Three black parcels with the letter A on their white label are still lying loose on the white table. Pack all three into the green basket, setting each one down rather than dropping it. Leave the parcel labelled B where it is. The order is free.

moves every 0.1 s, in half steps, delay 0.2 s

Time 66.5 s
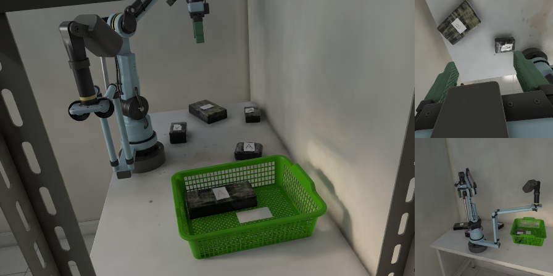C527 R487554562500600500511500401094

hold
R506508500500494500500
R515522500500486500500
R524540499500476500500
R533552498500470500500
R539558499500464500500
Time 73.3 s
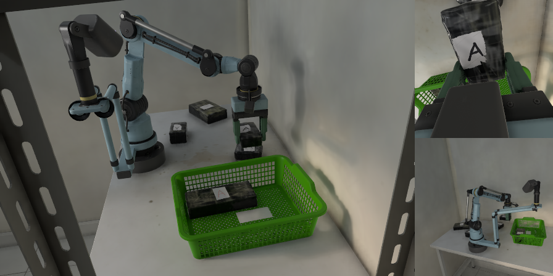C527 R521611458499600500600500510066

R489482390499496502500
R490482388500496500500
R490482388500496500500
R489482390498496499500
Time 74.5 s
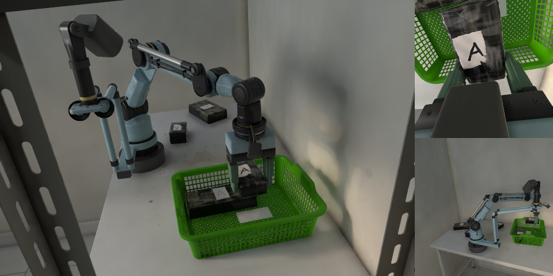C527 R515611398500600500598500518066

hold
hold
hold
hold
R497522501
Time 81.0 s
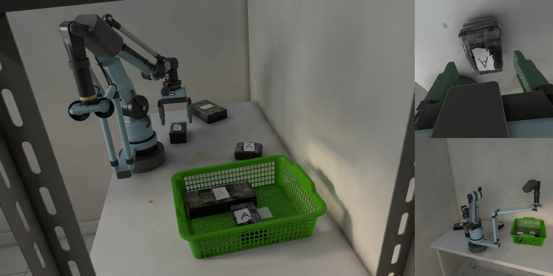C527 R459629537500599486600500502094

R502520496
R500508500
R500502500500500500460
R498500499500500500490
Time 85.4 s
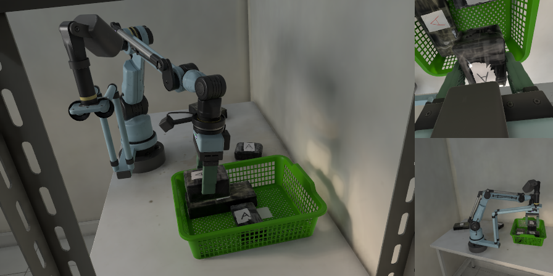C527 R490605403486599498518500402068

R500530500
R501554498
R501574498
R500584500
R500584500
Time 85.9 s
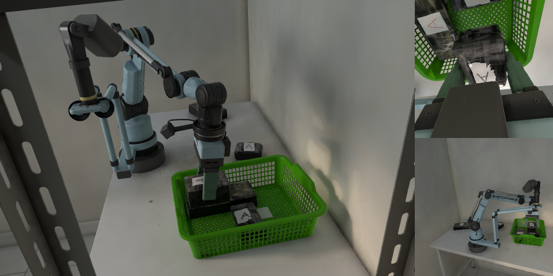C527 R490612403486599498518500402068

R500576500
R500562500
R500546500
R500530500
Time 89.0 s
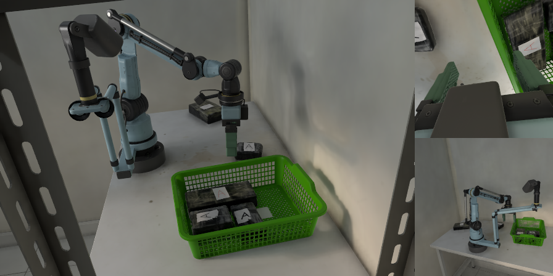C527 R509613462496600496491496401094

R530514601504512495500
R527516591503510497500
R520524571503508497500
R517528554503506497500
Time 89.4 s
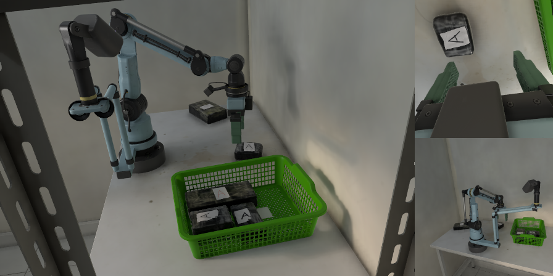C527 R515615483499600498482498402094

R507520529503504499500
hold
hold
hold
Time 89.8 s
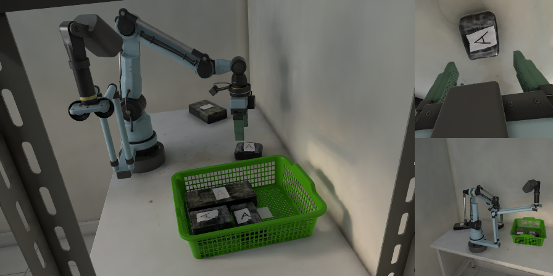C527 R518619492500600499478499403094

R512516498
R521536496
R526554495503498499500
R521562496
R514562497
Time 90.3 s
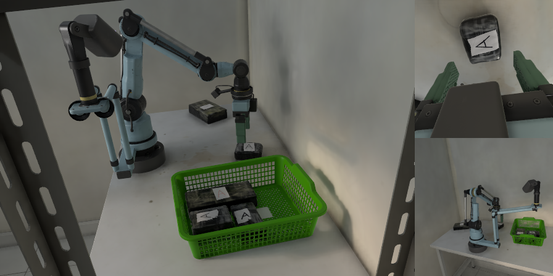C527 R521626492500600500478500402094

R505556498500500500460
R501544498500500500460
R500530500500500500460
R500516500
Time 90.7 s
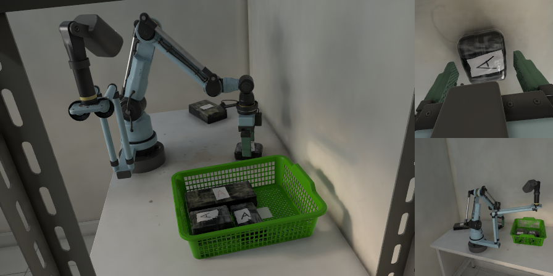C527 R523636491500600501479501402094

R500506500500500500460
R500500500500500500460
R500500500500500500490
R500500500500500500490
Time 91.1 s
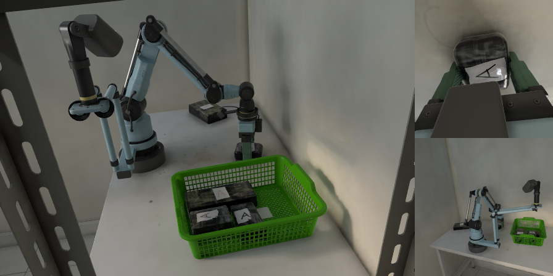C527 R523639491500600501479501402076

R500500500500500500490
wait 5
R500480500
R501458498
R502436490500498500500
R504422480500496500500
R506416459500494500500
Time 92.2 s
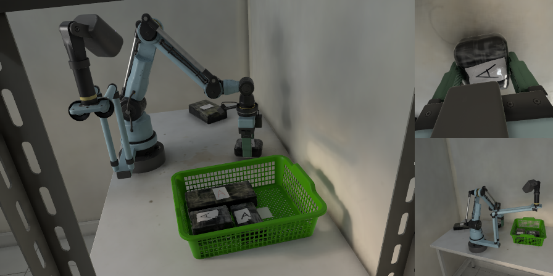C527 R523632491500600501479501402076

R508418438500492500500
R511430420498488499500
R514444408498486499500
R515460400498486499500
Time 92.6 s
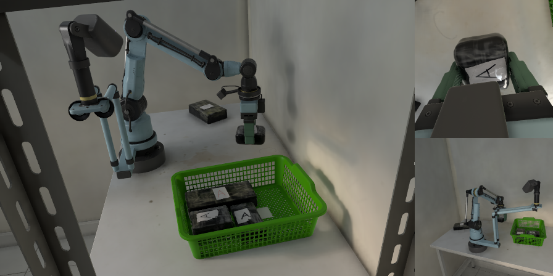C527 R525616479500600501485501401076

R515470396500486500500
R514478393500484500500
R515482391498484499500
R515486391497484501500
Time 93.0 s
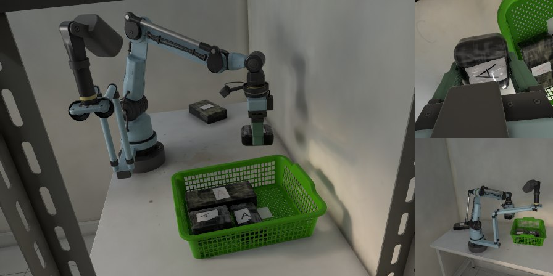C527 R528609459500600501495501400076

R516486392497484501500
R516488392498484499500
R516490392498484499500
R513496399498486499500
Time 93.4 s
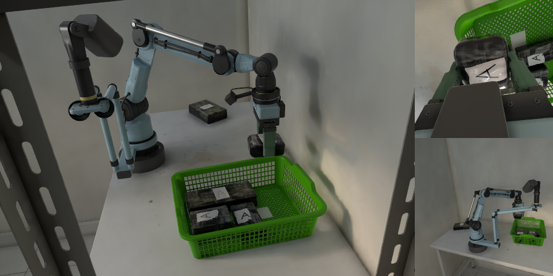C527 R531606437500600500507500400076

R512502408500488500500
R511512427500490500500
R509518446498492499500
R505514472498494499500
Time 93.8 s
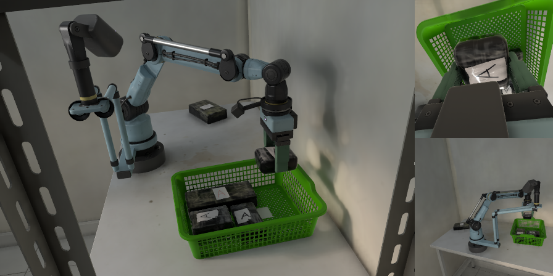C527 R533606418499600501516501401076

R502506490
hold
hold
hold
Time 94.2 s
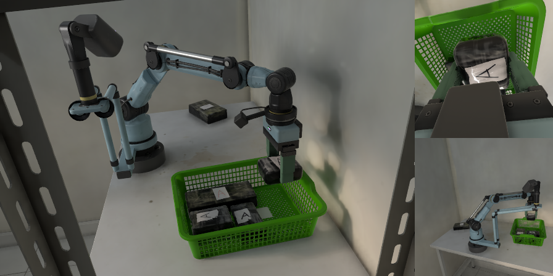C527 R534608414500600500519500402076

R500522500
R502550501501502498500
R502574501
R499582502
R499586502
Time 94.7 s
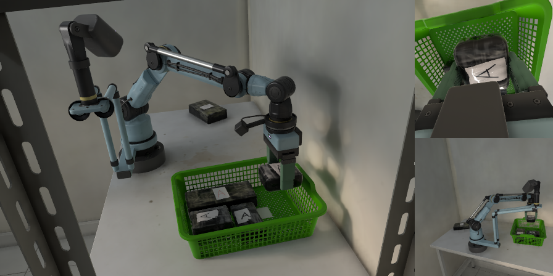C527 R534617414501600500518500402076

R500580500
R500568500
R500552500
R500536500
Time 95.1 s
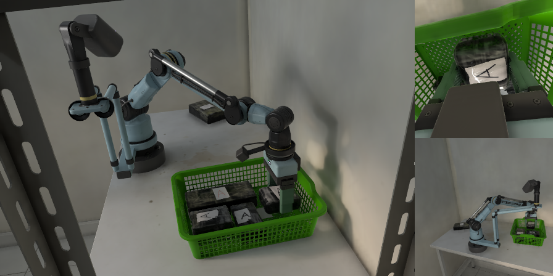C527 R534633414500600500518500402076

R500522500500500500518
R500510500
hold
hold
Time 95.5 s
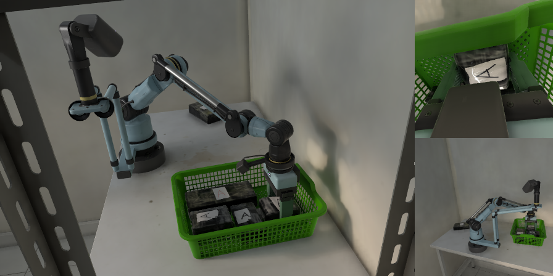C527 R534638414500600500518500402076

hold
hold
R500500500
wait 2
R500480500
R500456500
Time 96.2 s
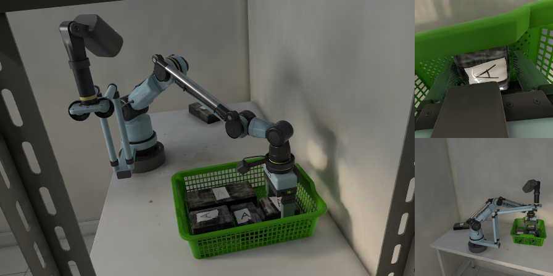C527 R534639414500600500518500402094

R500434500
R500422500
R500412500
R500406500
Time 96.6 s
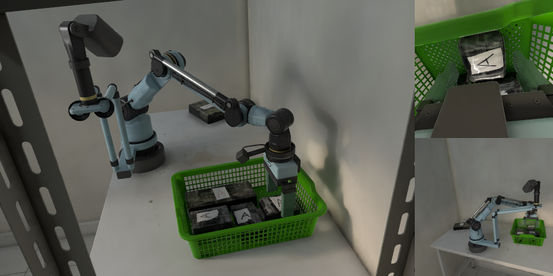C527 R534627414500600500518500402094

R496402505
R489406511
R476424521
R464442529
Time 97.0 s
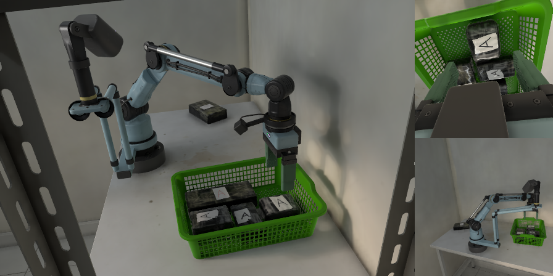C527 R533608415500600500518500402094

R458464533
R462482530
R475494520
hold
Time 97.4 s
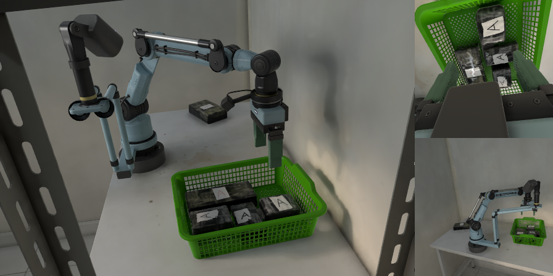C527 R526599421501600500518500402094

hold
hold
hold
hold
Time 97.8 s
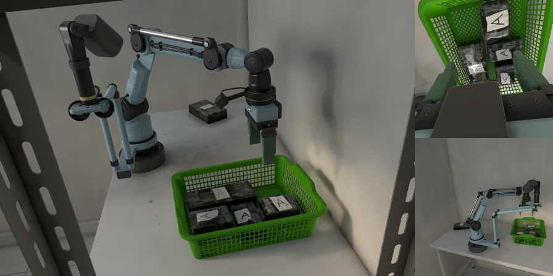C527 R524599422501600500518500402094

hold
hold
hold
hold
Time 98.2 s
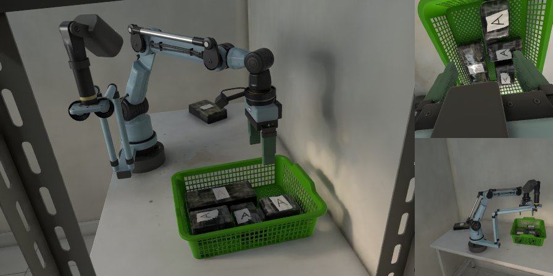C527 R524599422500600500518500402094

hold
hold
hold
hold
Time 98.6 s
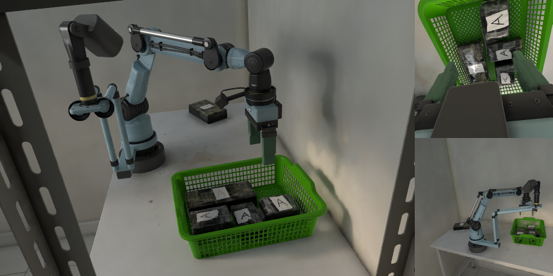C527 R524599422500600500518500402094

done
